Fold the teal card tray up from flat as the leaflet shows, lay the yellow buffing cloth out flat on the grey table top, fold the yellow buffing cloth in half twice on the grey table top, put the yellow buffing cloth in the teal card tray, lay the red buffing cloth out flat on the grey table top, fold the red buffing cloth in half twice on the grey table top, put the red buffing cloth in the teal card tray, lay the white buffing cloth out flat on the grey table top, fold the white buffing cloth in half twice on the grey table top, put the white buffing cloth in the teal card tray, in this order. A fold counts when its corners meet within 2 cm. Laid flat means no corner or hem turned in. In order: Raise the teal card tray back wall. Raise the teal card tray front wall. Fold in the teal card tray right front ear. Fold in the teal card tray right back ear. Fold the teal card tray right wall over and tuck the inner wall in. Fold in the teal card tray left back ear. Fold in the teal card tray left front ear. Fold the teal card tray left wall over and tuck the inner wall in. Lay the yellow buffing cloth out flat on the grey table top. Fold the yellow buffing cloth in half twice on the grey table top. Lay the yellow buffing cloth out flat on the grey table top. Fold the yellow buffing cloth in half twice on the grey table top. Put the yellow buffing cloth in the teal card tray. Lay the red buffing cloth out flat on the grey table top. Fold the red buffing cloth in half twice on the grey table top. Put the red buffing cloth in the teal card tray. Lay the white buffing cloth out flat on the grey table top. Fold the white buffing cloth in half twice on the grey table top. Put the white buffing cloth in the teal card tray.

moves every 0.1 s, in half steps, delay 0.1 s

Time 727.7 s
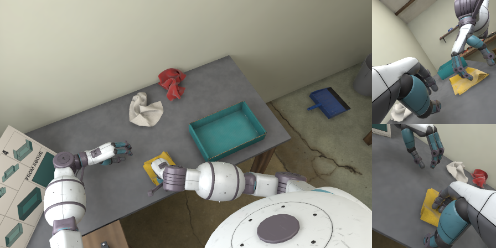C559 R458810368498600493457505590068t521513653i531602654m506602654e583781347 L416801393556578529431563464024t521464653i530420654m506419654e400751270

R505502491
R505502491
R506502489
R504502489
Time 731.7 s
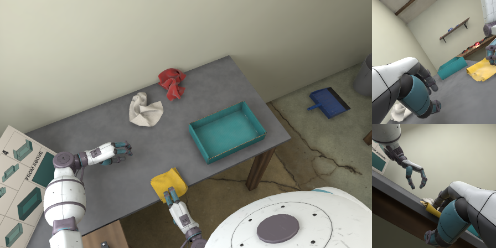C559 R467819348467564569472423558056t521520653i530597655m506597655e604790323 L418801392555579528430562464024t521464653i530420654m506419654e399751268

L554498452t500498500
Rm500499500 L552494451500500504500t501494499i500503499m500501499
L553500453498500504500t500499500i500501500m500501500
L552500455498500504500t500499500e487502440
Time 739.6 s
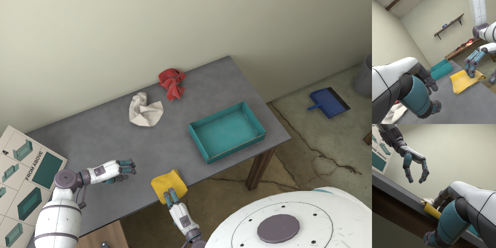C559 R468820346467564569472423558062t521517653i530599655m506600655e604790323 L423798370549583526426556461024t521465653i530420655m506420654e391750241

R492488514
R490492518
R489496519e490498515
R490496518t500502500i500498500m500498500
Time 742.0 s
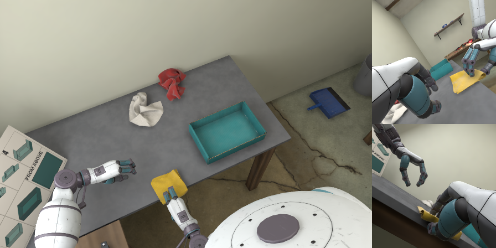C559 R466814349467565569471424558015t521540653i530575655m506575654e604789325 L423798370549583526426556461024t521465653i530420655m506420654e391750241

Rt501508498i500494498m500498499
Rt501508498
hold
Rm500499500
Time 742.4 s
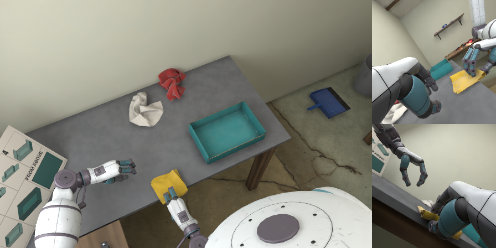C559 R466814349467565569471424558005t522547651i530570653m506574653e604789325 L423798370549583526426556461024t521465653i530420655m506420654e391750241

R501500498
Ri500498500m500499500
R501500498
Rt500503499i500497499m500499500
Rm500499500
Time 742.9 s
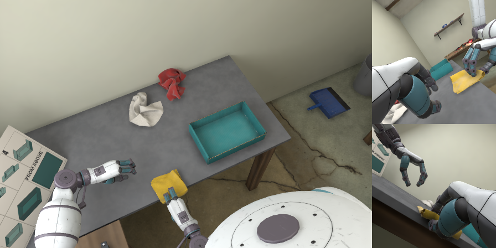C559 R466814349467565569471424558004t522548651i530570654m506573653e604789325 L423798370549583526426556461024t521465653i530420655m506420654e391750241

hold
Rt500503500
hold
Rm500499500
Rt500503499i499496499
Rm500498500
L503502499t500499500i500501500
Rt500504499 L516506495
L531508489m500501500
L539510487499500502500t500498500i500501500e499502481
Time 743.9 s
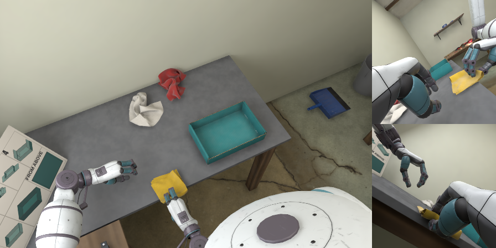C559 R466814349467565569471424558002t522548652i529569653m506572654e604789325 L425798369549583526426556462023t522464653i530420655m506420654e391750241

Ri500496499 L540510485t500494499i500504499m500502499
Rm500498499 L540514485t500501500i499500500m501500500
L538514484497500501500t500498500i500502500m500501500
L540512485t500501501i500499501m500500501
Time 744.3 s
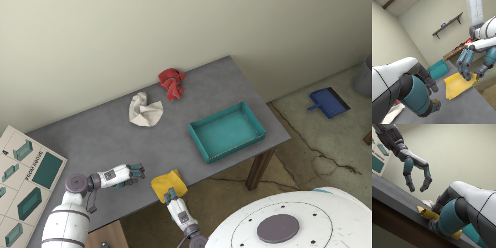C559 R466814349467565569471424558002t522548652i529569654m506572654e604790325 L434801366548584525426555461020t522462653i530422654m506421654e391751237

Rt501505499 L540512485t500499500i500501500
L540516485499500502500t500495499i500503499m500502500
Ri500495499 L537514486t500499500i500501500m500501500e500502487
L532512492m500501500
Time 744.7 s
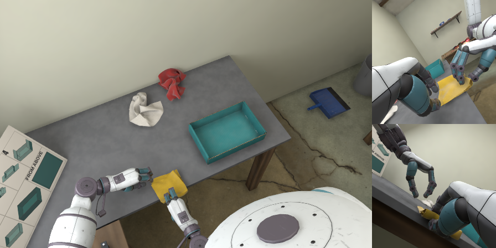C559 R466814349467565569471424558002t522548652i529570654m506571654e604790325 L442804363547585524425553460015t522459653i530424654m506422655e392753234

L527512496t500502501m500501500
Rm500498499 L523514499
Rt500506498i500495498 L521514500t500501500
L511510501
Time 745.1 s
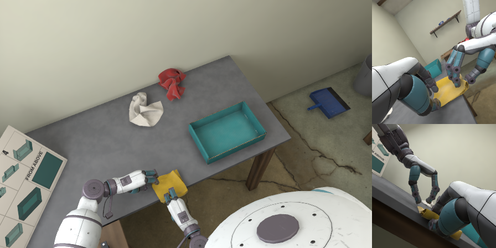C559 R466814349467565569471424558002t522548652i530569654m506571653e604790325 L447807362547585524425553460017t522461653i530423655m506423654e393754233

Rm500498500 L504508502
L500508500
L500508500
L500506500
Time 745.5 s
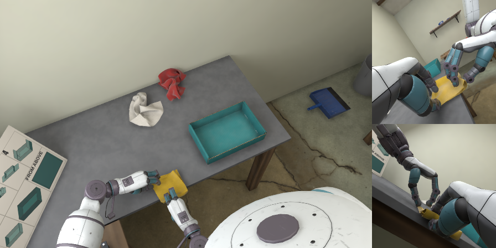C559 R466814349467565569471424558001t522548652i530569654m506571654e604790325 L448808362547585524425553460017t521461653i530423655m506423654e394755233

L500506500
hold
hold
hold
R500500500499500502500 L502494501500500504500
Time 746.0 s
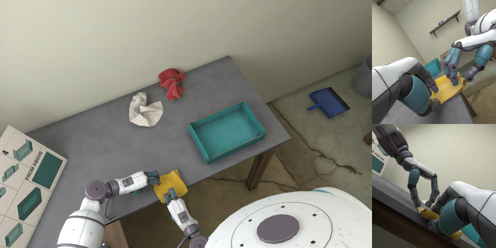C559 R466814349467565569471424558001t522548652i530569654m506571654e604790325 L448809362547585524425553460016t522460653i530423655m506423654e395756233

L502488501499500506500
R502500501499500502500 L504488502496500507500
L505498503496500507500
R500500500 L504504505497500505500
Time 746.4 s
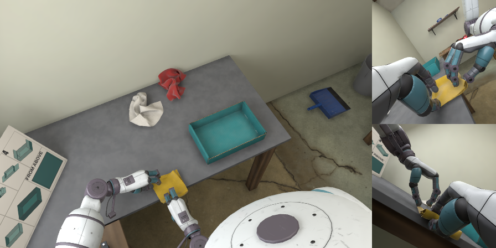C559 R466814349467565569472424558001t522548652i530569654m506571654e604790325 L449807362543587523423549459017t521461653i530423655m506423654e393754234

L502508501
L500508500
L500508500
hold
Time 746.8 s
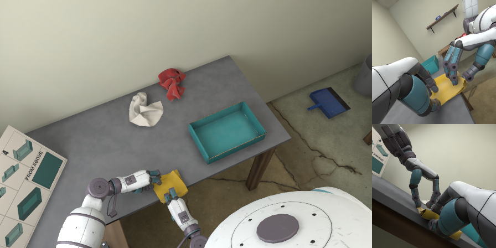C559 R466814349467565569472424558001t522548652i530569654m506571654e604790325 L449809362542588522422547459017t521461653i530423655m506423654e393754234

hold
R498498504t500503499i500497499
R497494505t500498500i500501500m500501500
R497492505t500492501i500507500m500506500
R497492505t500494502i500504501m500503501
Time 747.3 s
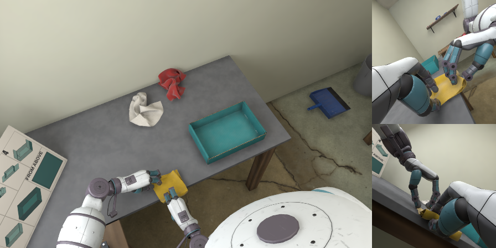C559 R466813349467565569472424558001t522548652i530569654m506571654e604790325 L449809362542588522422547459017t522460653i530423655m506423654e393754234

R497492505t500493501i500506501m500504501
R499492506t500493500i500506500m500506500e497496510 Lt499502501
R500496504i500506500
hold
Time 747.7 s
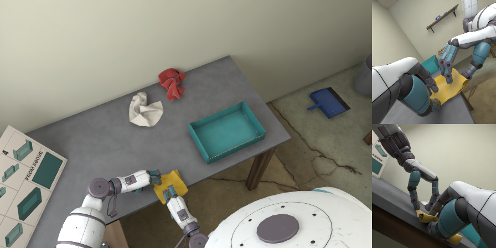C559 R466811350467565569472424558017t521539653i530577655m506577655e604789326 L449809362542588522422547459016t522460653i530423655m506423654e393754235

L499504502
L500504504
L498502508t499503500
L498502508
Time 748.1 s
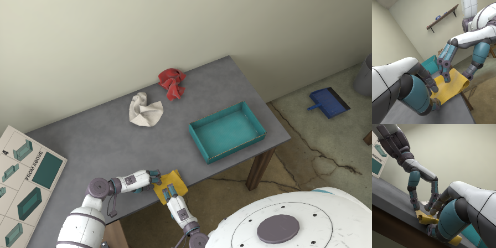C559 R466811350467565569472424558024t521536653i530580655m506581654e604789327 L449809363542588522422547459016t522460653i530423655m506423654e393754235

L498502508
L497502505e497496505
L497502505t499504501
L498500508t498504501
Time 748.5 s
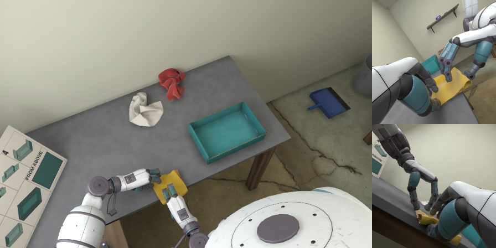C559 R466811351467565569472424558024t521536653i530580655m506581654e604789327 L448809364542588522422547459016t522460653i530423655m506423654e393753236

L498500508
hold
L498502504
hold
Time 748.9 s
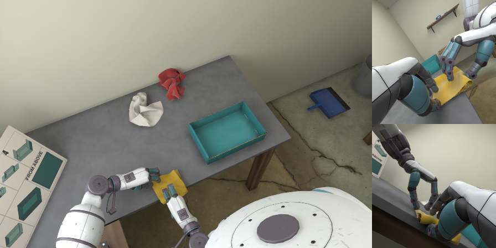C559 R466811351467565569472424558024t521536653i530580655m506581654e604789327 L448809365542588522422547459017t522461653i530423655m506423654e393753237

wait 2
L501502503
R498500499503500499500 L502502505497500501500
L501502507
R500500500500500500500 L499502506t498503500
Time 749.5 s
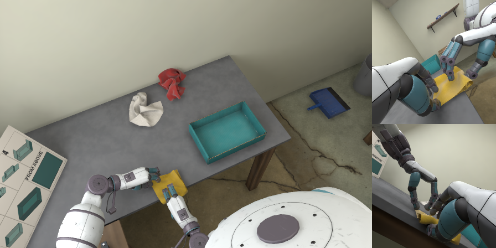C559 R466811350467564569472423558024t521536653i530580655m506581654e604789327 L448809366542588522422547459017t522461653i530423655m506423654e393753238

L499504506
L499502506
L501502507
hold
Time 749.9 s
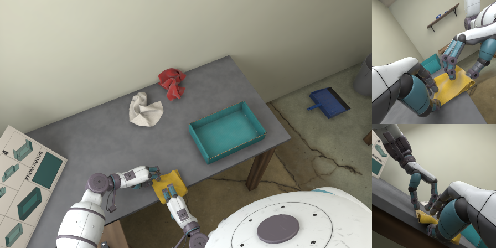C559 R466811350467564569472423558024t521536653i530580655m506581654e604789326 L448809367541589521422546458017t521461653i530423655m506423654e393753239

L500502504
R500502500t500502500i500498500m500499500
R498504499i500499500m501500500
R499504497t500505499i500497499m500499500
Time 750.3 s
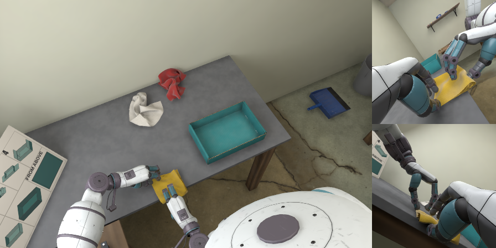C559 R466811350467564569472423558024t521536653i530580655m506580654e604789326 L448809367541589521422546458018t521461653i530423655m506423654e393754240

R501506498t500502500i500497500m500497500 Lt498502501
R502506496t500503500i500496500m500496500
R502506496i500496500m500495500
R499506497t500503500i500495500m500495500
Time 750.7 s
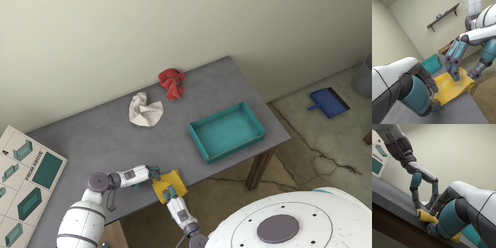C559 R466812350467564569472423558017t521540653i530576655m506578654e604789326 L448809367541589521422546458017t521461653i530423655m506423654e393754240

R501506498t500503500i500496500m500495500
R502506496t500503500i500495500m500495500
Rt500503500i500495500m500495500
R500502500t500503500i500495500m500495500
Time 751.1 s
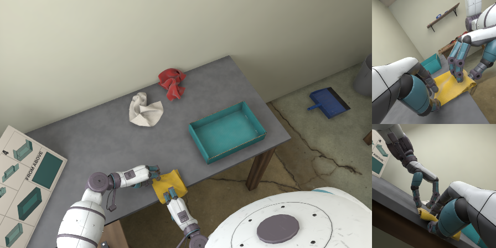C559 R466813349467564569472423558007t522543653i530571655m506571654e604789325 L448809367541589521422546458017t521461653i530423655m506423654e393754240

Rt500504500i500494500m500495500
Rt500504500i500493499m500495500
Rt500505500i500492499m500494500
Rt500502499i500496499m500496499
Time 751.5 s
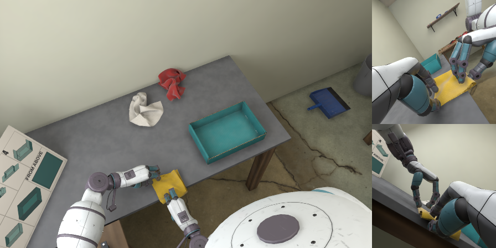C559 R466813349467564569472423558003t521544654i530567656m506567655e604789325 L448809367541589521422546458017t521461653i530423655m506423654e393753240

Rt501508498i499493498
Rt501512497i499491497m500495497
Rt501515496i499489496m500494497 Lt499503500
L497494501
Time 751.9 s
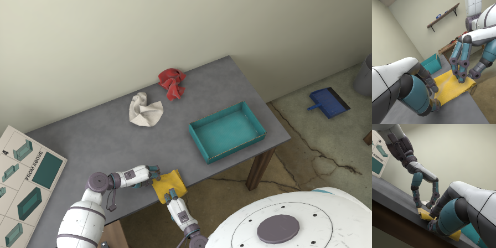C559 R466813349467564569472423558001t521545654i530566656m505566656e604789325 L448809367541589521422546458017t521461653i530423655m506423654e393754240

L494484499502500501500
L494478499t500501500
L492478498t501499500i500499500m500499500
L480480503t501498500
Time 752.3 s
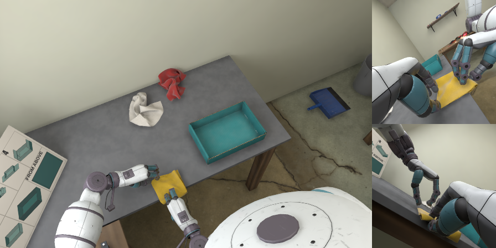C559 R466813349466564569473423558000t521545654i530566656m505566656e604789325 L447806367541589522422546459020t520463653i530423655m506423654e392752239

L467482510499500502500t501499500m500499500
L460482510
L460482510499500502500t500501500i500499500m500499500e487480511
L460480510499500502500
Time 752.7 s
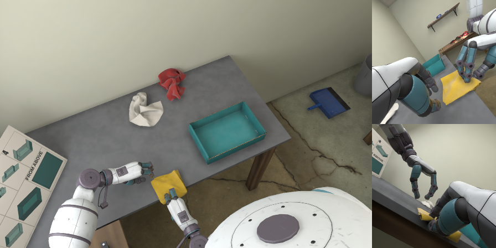C559 R466813349466564569473423558000t521545654i530566656m505566655e604789325 L440802369540589521421545458019t521462653i530422655m506422655e391750240

L459482509498500504500i500499500m500499500
L459484509i500499500m500499500
L458482511499500502500t500501500i500499500m500499500
L456482510499500502500i500499500m500499500
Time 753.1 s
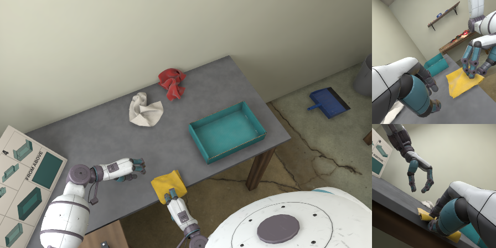C559 R466813349466564569473423558000t521545654i530566656m505566655e604789325 L430798371539590521420544458022t521463653i530421655m506421655e388746242

L458480511498500504500m500499500
L459482509t500501500i500499500m500499500
L461484509
L474490506499500502500
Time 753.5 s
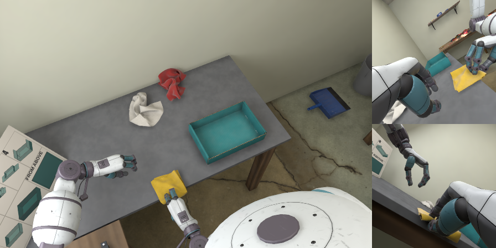C559 R466813349466564569473423558000t521545654i530566656m505566655e604789325 L422794373537591520420542458024t521464653i530420655m506420655e387744244

hold
hold
hold
R499498502498500499500
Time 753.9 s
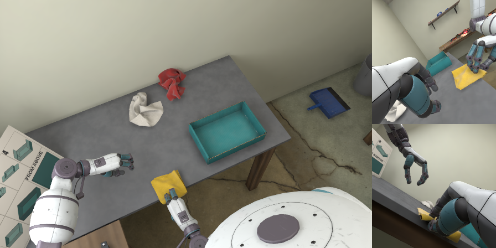C559 R466813349466564569473423558000t521545654i530566656m505566655e604789325 L420793373537591520419542458024t521464653i530420655m506420655e387743245

R499490502496500498500
R499480506493500496500
R498472508491500495500e500496513
R497468510491498495500m501496498
